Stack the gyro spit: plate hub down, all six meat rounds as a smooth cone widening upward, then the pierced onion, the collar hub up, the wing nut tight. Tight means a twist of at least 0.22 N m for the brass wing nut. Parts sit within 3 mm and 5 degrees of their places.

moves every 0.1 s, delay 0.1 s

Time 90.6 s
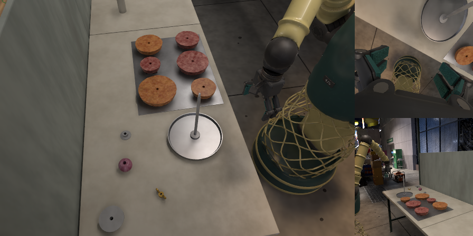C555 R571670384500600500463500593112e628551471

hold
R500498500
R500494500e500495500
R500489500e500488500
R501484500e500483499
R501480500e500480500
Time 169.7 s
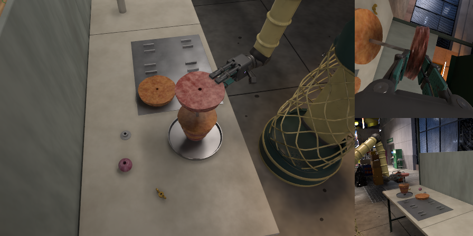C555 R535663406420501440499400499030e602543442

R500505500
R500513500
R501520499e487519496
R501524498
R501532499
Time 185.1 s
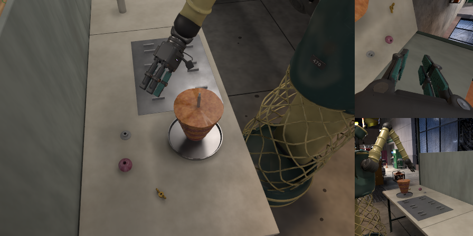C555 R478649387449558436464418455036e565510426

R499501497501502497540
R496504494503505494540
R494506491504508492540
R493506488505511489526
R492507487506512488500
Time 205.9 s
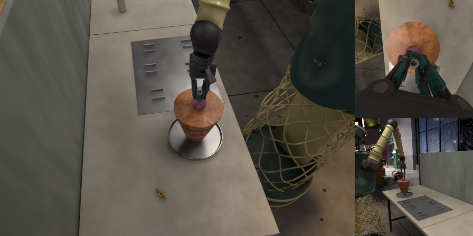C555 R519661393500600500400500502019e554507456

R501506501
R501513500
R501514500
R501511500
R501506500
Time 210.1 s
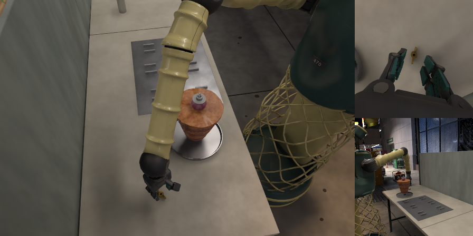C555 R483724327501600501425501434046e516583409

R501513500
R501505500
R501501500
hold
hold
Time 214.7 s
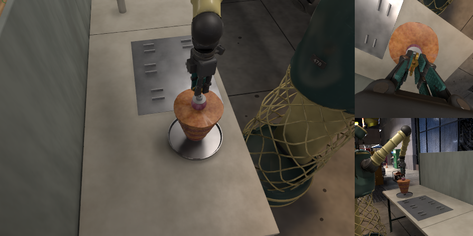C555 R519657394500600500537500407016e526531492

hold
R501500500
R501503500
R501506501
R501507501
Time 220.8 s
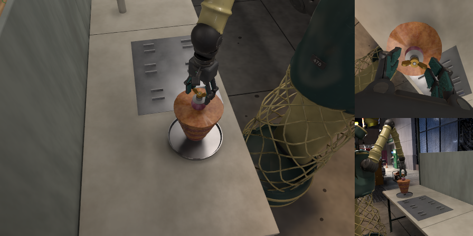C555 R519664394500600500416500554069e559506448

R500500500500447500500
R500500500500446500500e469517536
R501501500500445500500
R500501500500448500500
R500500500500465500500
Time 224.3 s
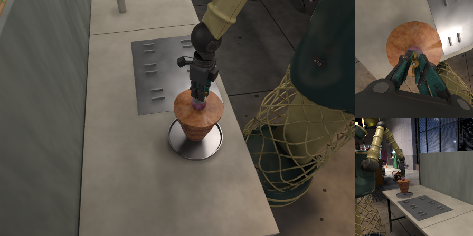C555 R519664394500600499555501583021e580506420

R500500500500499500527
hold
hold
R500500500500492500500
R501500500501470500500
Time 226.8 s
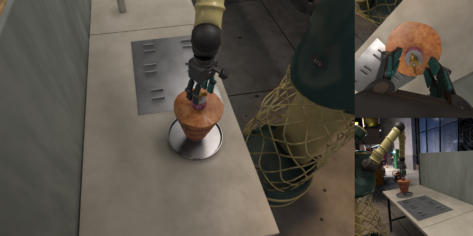C555 R519664394500600500429500430056e538518473

R500500500500500500469
hold
hold
hold
R501500500500509500500
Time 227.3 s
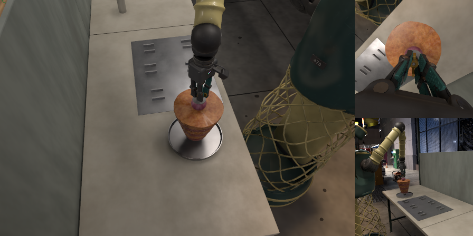C555 R519664394500600500429500430016e537518474

R501500500500530500500
R501500500500548500500
R501500500501554500500
R501500500501556500500
R501500501501556500500
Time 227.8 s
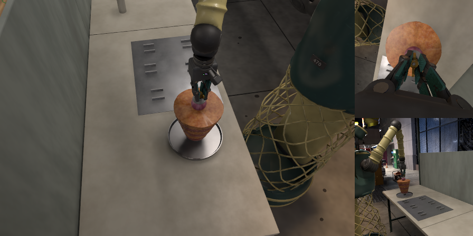C555 R519664394500600499401500484016e547511462

R501500501501555500500
R501500500500555500500
R501500500500555500500
R501500500501554500500e525496468
R501500500501554500500
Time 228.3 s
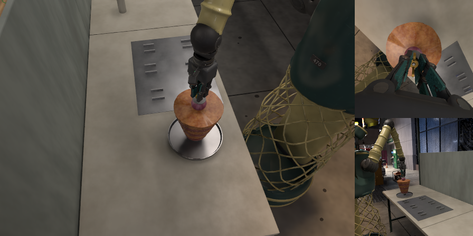C555 R519664394500600499437501578016e563505443

R502500500500555500500
R502499500500555500500
R502499500500555500500
R501499500500546500500
R501499500500524500500
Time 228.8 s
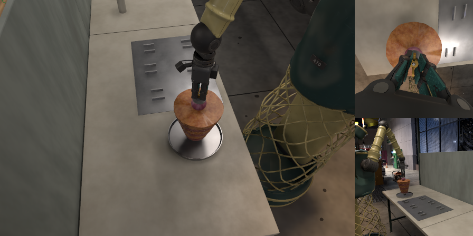C555 R519664394500600499536501593016e577505425

R501499500500507500500
hold
hold
R501499499500500500540
R501499499500500500540
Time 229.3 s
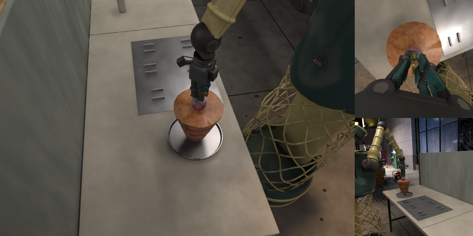C555 R519664394499600500556501583016e580506421

R501499499500499500540
R501500500500499500534
R500500500
hold
R500500500500492500500
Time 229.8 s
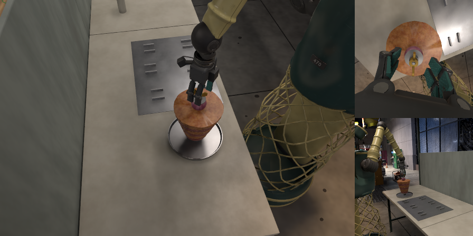C555 R519664394500600500555501583069e580506421

R500500500500470500500
R500500500500452500500
R500500501500446500500
R501500500500446500500
R501500499500446500500
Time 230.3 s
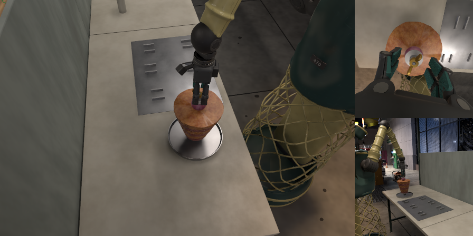C555 R519664394500600499497501600069e572505432

R500500499501446500500
R500500499500446500500
R500500499500447500500
R500500500500447500500
R500500500500446500500
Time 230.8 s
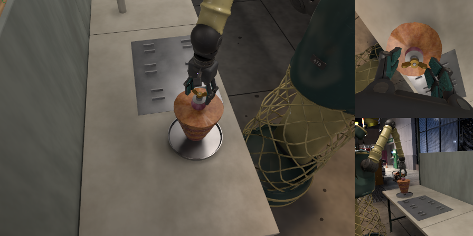C555 R519664393500600500412500547069e557507450

R500500500500446500500
R501500500500446500500e468518538
R501500500500446500500
R500500501500455500500
R500500501500477500500
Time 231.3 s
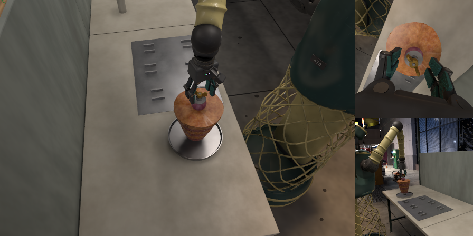C555 R519664393500600500415500447069e540516470

hold
R501500499500500500500
R500500499500500500460
R500500500500500500460
R500500500500501500460
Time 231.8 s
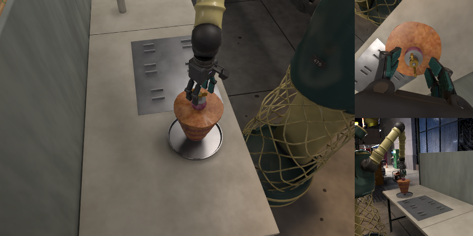C555 R519664393500600500428500431068e537518474

R501500500500501500460
R501499499500500500472
hold
R501500500500509500500
R501500500500530500500
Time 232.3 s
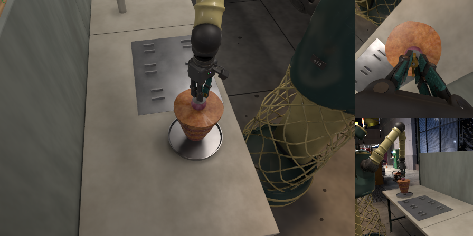C555 R519664394500600500428500431017e537518473

R501500500500548500500
R501500500500554500500
R501500500501555500500
R501500500501556500500
R501500500501555500500
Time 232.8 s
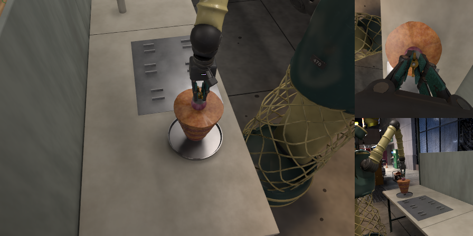C555 R519664394500600499400500506016e550510458

R502500500501555500500e527491466
R502500500501555500500
R502500500501555500500
R502500500501555500500
R502500500501555500500
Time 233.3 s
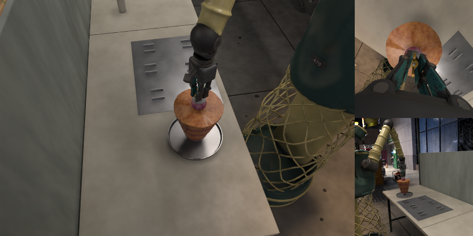C555 R519664394500600499455501589016e565505440

R502500499501554500500
R502500499500555500500
R502500499500546500500
R501499499501525500500
hold
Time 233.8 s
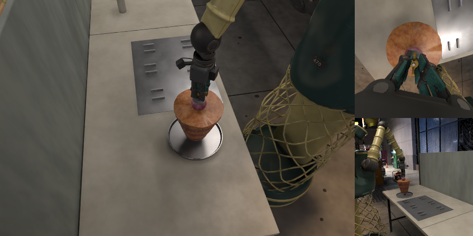C555 R519664394500600499551501586016e579506422

hold
R501499499500499500540
R501499499500499500540
R501499499500500500540
R501500499500500500540
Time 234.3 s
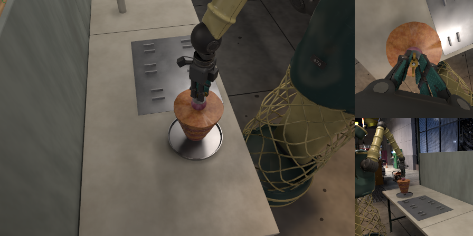C555 R519664394499600500556500583028e580506420

R500500500500499500516
hold
R500500500500498500500
R501500500500482500500
R501500500500460499500
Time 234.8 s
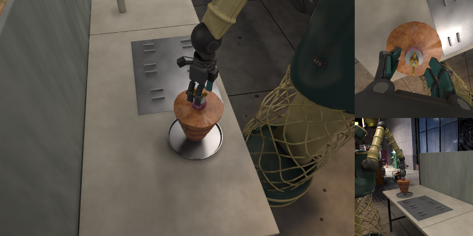C555 R519664394499600500555500583069e580506420

R500500501500448499500
R499500501500446500500
R500500500500445500500
R501500499500446500500
R500501499500447500500
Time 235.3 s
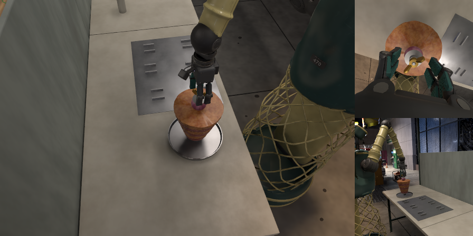C555 R519664394500600500466500594069e567505437

R500501500500447500500
R500500500500446500500e470509538
R501499500500445500500
R501500501500446500500
R500500500500447500500
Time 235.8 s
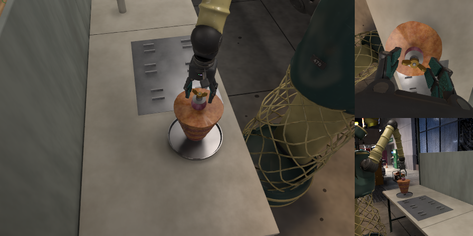C555 R519664394500600500402500518069e552509456

R500500499500446500500
R500500499500447500500
R500500500500464499500
hold
R501500499500498500500
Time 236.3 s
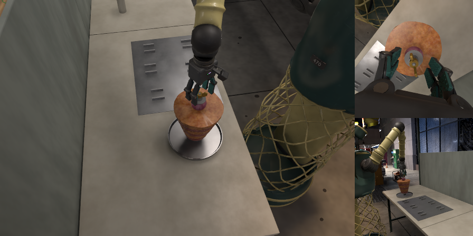C555 R519664394500600500426500433069e537518473

R502500499500500501460
R501500500500501500460
R500500501500501500460
R500500500500500500460
R501500499500500500475
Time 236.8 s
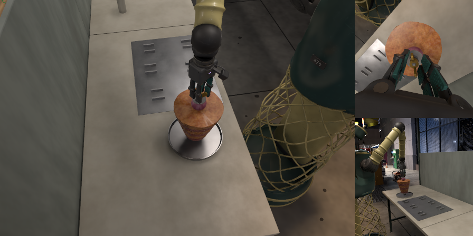C555 R519664394500600500427500432025e537518473

hold
R501500499500502500500
R501500499500519500500
R501500499500541500500
R501500499500552500500
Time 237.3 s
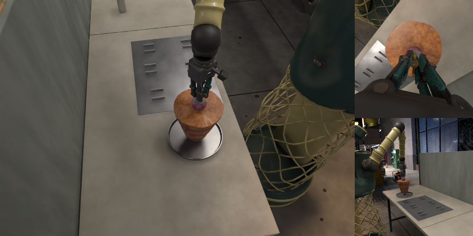C555 R519664394500600500420500440016e539517471

R501500499500555500500e529482466
R501500499500554500500
R501500499501554500500
R501500499501555500500
R501500499501555500500
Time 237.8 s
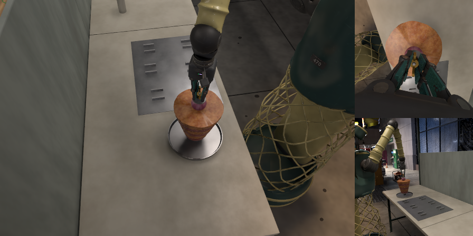C555 R519664394500600499407501538016e554508453

R501500499501555500500
R501500500501554500500
R501500500501555500500
R501500500501554500500e526500467
R501500500501555500500
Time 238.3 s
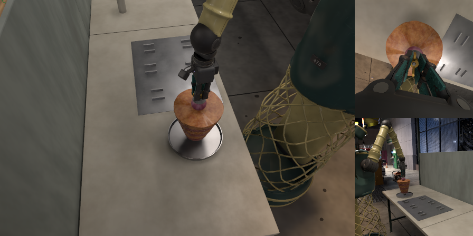C555 R519664394500600499486501599016e569505434

R501500500501553500500
R501500499501535500500
R501500500501513500500
hold
hold
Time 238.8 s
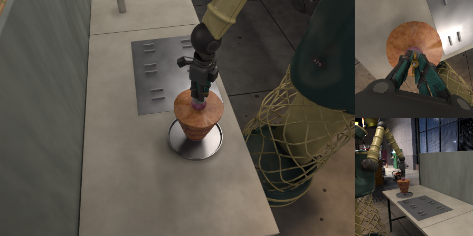C555 R519665394500600500557501582016e580506421

R501500500500499500540
R501500500500499500540
R501500500500499500540
R500500500500500500539
hold
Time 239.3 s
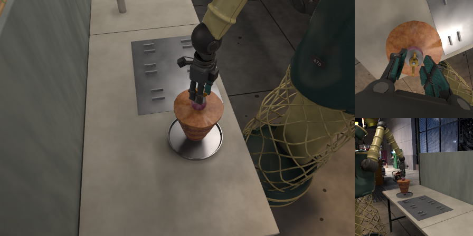C555 R520665394499600500557501582055e580506421

hold
R500499499500491500500
R500499500500470500500
R500500500500452500500
R500500501500447500500
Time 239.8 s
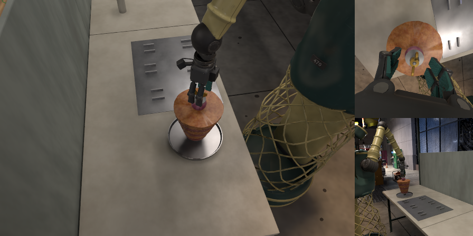C555 R520664394500600500539501592069e577505424

R500500501500446500500
R501500500500446500500
R500500500500447500500
R500500500500446500500
R500500500500446500500e471508535
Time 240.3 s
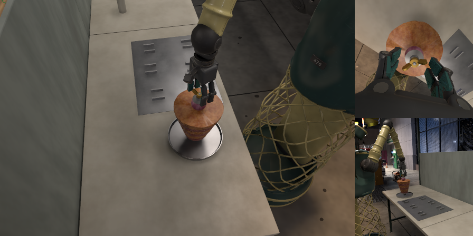C555 R519665394500600499440501580069e563506443

R500500500500446500500
R500500500500446500500
R500500499500446500500
R500500499500446500500
R500500500500447500500e470520536
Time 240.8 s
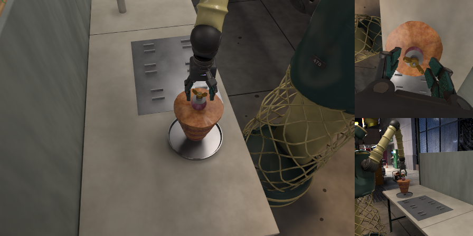C555 R519665394500600500401500488069e547511462

R500500500500456500500
R500500500500476500500
hold
hold
R501500499500500500460
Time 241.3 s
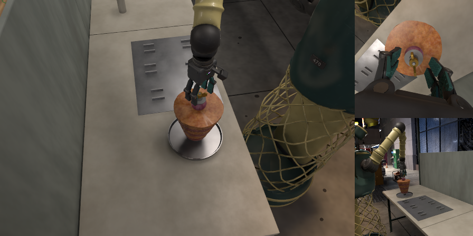C555 R519665394500600500427500432069e537519473

R500500500500500500460
R500500501500501500460
R501499500500500500460
R501499499500500500474
hold
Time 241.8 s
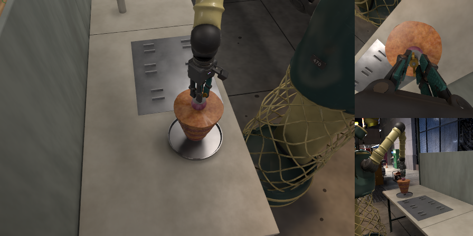C555 R519664394500600500427500432018e537518474

R501500499500509500500
R501500499500530500500
R501500499500548500500
R501500499500554501500e529481466
R501501499501554501500
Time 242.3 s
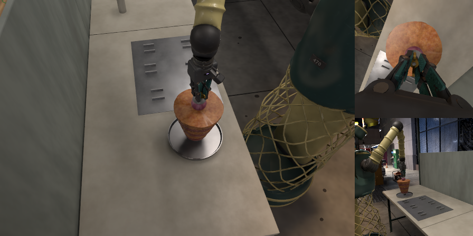C555 R519665394501600500405501468016e543514466

R501501499500555500500
R500500499500555500500
R500500499501555500500
R500500498501555500500
R500500498501555500500
